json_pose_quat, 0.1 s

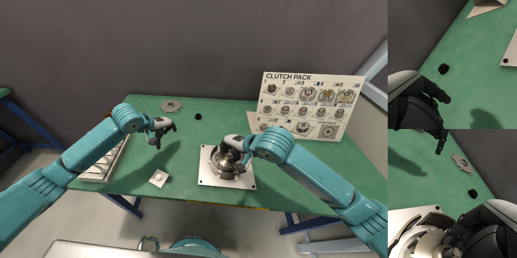R 433 -98 79, 0 0 -100, 86 51 0, 25, tips 14 26 124, 24 66 125, 6 66 125. L 496 159 81, 2 -2 -100, -89 46 -2, 65, tips 15 7 124, 15 -102 125, 6 -44 74. Base. Camera 136 7 546, 67 7 -74, 10 -100 0
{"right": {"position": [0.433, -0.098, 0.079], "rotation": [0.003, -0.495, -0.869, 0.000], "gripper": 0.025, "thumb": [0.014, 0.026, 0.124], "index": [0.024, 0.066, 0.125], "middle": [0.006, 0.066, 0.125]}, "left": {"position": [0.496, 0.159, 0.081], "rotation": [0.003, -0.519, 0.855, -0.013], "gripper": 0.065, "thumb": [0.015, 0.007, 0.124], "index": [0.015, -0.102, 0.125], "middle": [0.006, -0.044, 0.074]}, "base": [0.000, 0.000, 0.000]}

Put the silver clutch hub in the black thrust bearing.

{"right": {"position": [0.432, -0.098, 0.078], "rotation": [0.003, -0.495, -0.869, 0.002], "gripper": 0.026, "thumb": [0.014, 0.025, 0.124], "index": [0.024, 0.067, 0.125], "middle": [0.005, 0.067, 0.125]}, "left": {"position": [0.489, 0.190, 0.097], "rotation": [-0.017, -0.541, 0.840, -0.044], "gripper": 0.046, "thumb": [0.015, -0.008, 0.124], "index": [0.015, -0.090, 0.125]}}
